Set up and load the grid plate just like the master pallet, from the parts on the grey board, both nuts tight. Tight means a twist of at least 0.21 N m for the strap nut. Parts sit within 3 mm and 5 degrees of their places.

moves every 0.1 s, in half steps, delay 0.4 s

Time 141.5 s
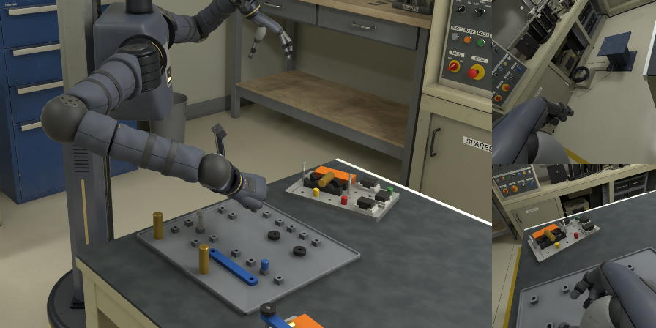C523 R500671597478567571597509521021t515522624i515572626m507544574r490540566l479539560e413613561 L523632771500600500400500497096t515512623i521394624m504394625r488393622l472396602e461626828

R410508459512488501500
R428518474508490502500
R455524493
R478522505
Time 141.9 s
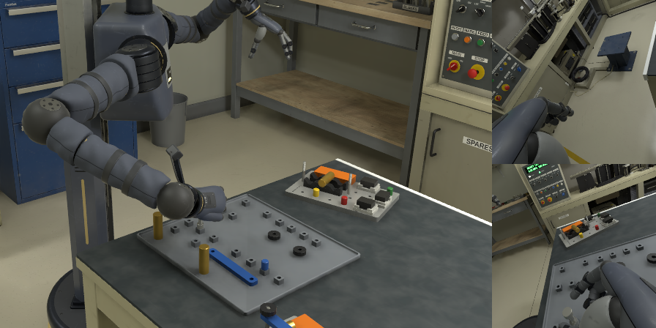C523 R476669585468555577593502538021t515522624i515572626m507544574r490540566l479539560e402616565 L523632771500600500400500497096t515512623i521394624m504394625r488393622l472396602e461626828

R492512506500496502500
hold
hold
R496510508
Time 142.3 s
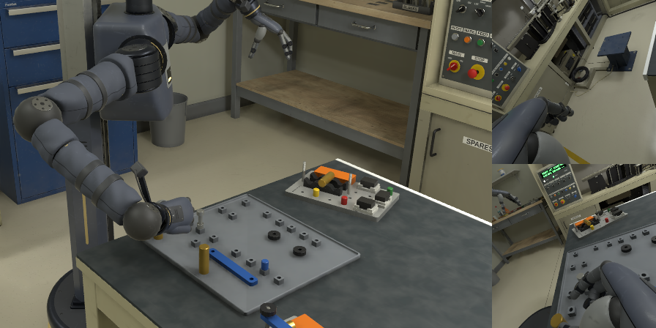C523 R459673579463550578590499543021t515522624i515572626m507544574r490540566l479539560e398616567 L523632771500600500400500497096t515512623i521394624m504394625r488393622l472396602e461626828

R491522519
R489530525
R489534525
R491528519
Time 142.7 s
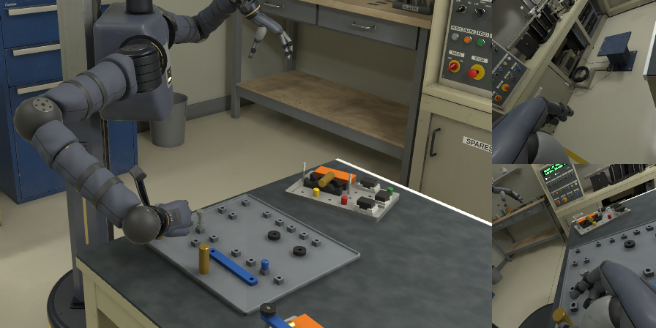C523 R459674580462550578590500544021t515522624i515572626m507544574r490540566l479539560e399616567 L523632771500600500400500497096t515512623i521394624m504394625r488393622l472396602e461626828

R493518512
R496508508
hold
R500500500
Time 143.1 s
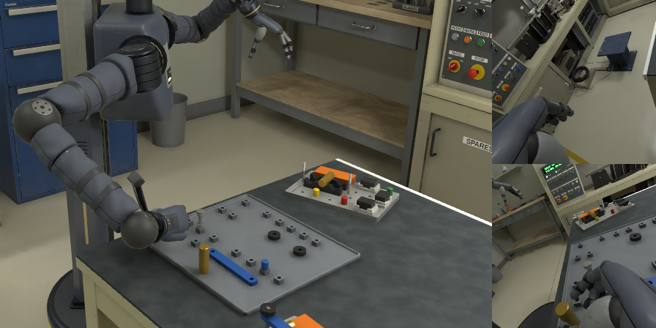C523 R457680585461550578590500544021t515522624i515572626m507544574r490540566l479539560e397617568 L523632771500600500400500497096t515512623i521394624m504394625r488393622l472396602e461626828

hold
Rt500505500i499494500
hold
Rt500505500i500493500
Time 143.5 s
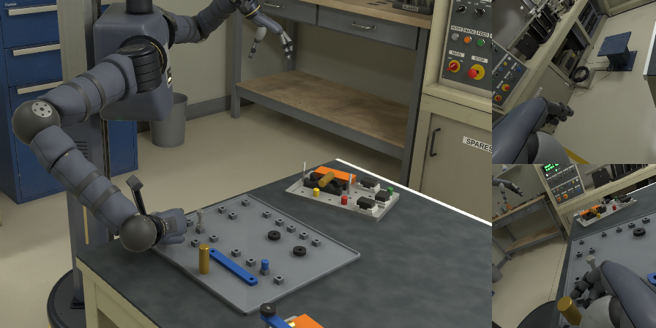C523 R456683586461550578590500544021t515522624i515572626m507544574r490540566l479539560e397618568 L523632771500600500400500497096t515512623i521394624m504394625r488393622l472396602e461626828

Rt500505500i501493500
Rt500505500i501493500
Rt500502500i501493500
Rt500507498i501490497l500500499
Rt502516495i503483493m500500497r500500497l500500497
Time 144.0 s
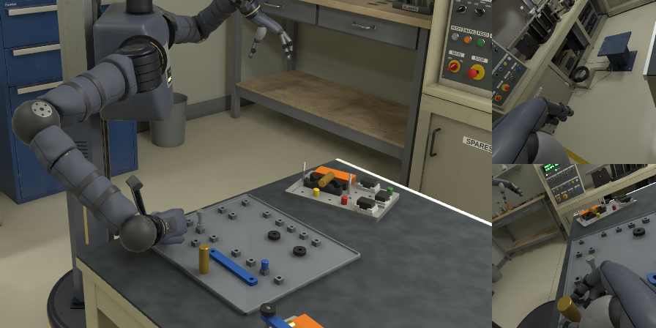C523 R456683586462550578590500544012t515527625i515565626m507544574r490540566l479539560e397618568 L523632771500600500400500497096t515512623i521394624m504394625r488393622l472396602e461626828

Rt503524491i504477489l501500497
Ri504479491m500500497r500500497
Rt502524492i504478491m500500497r500500497l501501498
Rm500500497l500500498
